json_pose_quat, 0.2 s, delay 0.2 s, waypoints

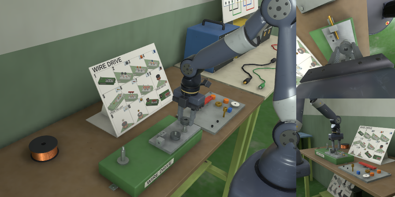R 425 25 114, 0 0 -100, -100 -2 0, 39. Base. Camera -40 824 719, 55 -67 -49, -76 -65 4
{"arm": {"position": [0.425, 0.025, 0.114], "rotation": [0.000, 0.716, -0.698, 0.000], "gripper": 0.039}, "base": [0.000, 0.000, 0.000]}

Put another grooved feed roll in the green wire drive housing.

{"arm": {"position": [0.424, 0.026, 0.105], "rotation": [-0.001, 0.715, -0.699, 0.001], "gripper": 0.030}}
